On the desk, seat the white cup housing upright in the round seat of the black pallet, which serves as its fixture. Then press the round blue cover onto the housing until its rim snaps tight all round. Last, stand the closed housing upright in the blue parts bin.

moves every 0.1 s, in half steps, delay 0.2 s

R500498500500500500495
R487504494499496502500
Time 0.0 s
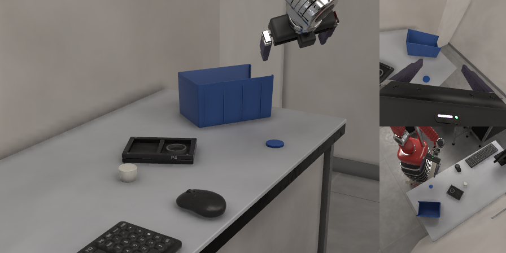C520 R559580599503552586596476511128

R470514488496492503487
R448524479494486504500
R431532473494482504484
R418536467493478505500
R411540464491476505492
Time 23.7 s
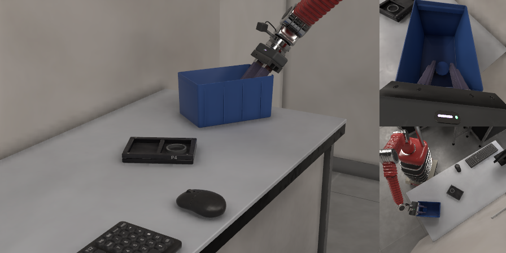C520 R532635676439577482472500596045

R501500498
hold
hold
R500490500
R500480500
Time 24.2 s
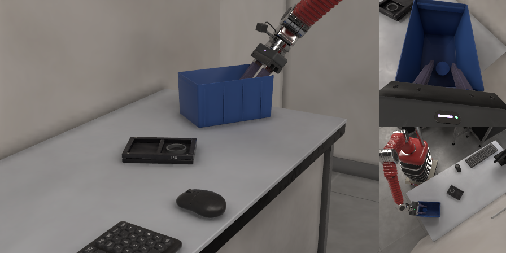C520 R532636676439578482472500596057

R502462501
R506446501
R513430502
R519422502
R525416508
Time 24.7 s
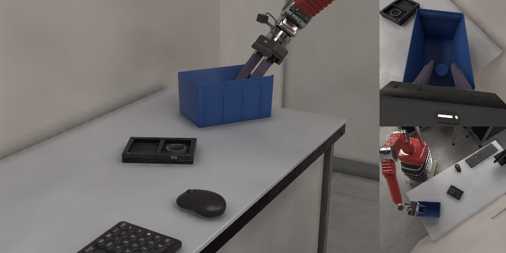C520 R533628677439578483472499596057

R533414509
R536418508
R536428508
R530444508
R520460505
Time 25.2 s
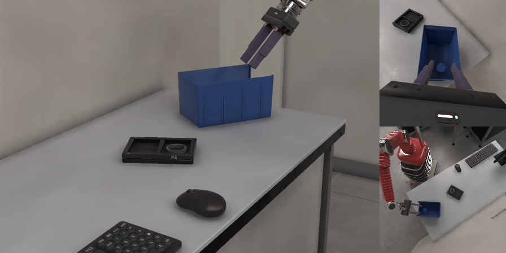C520 R541606679439578483472499596057

R512476503
hold
hold
hold
hold
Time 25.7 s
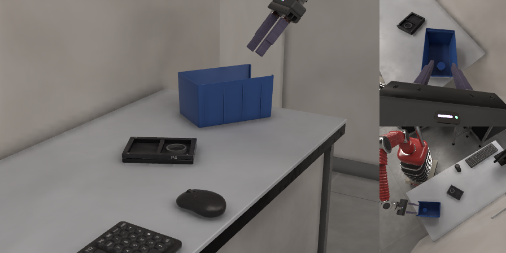C520 R544601680439578482472500596057

hold
hold
hold
hold
hold
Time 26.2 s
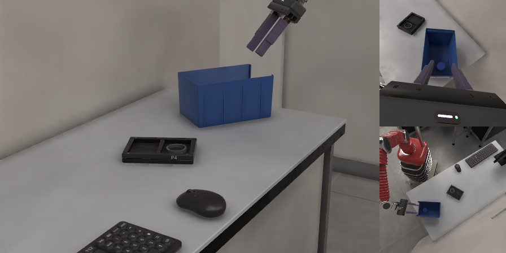C520 R544601680439578482472500596057

hold
hold
hold
hold
hold
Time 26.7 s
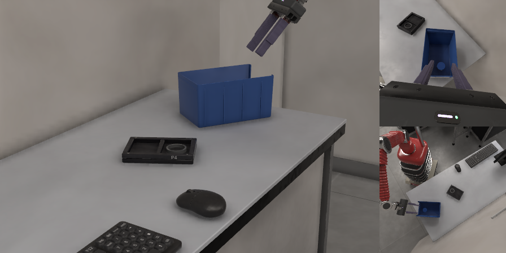C520 R544601680439578482472500596057

done
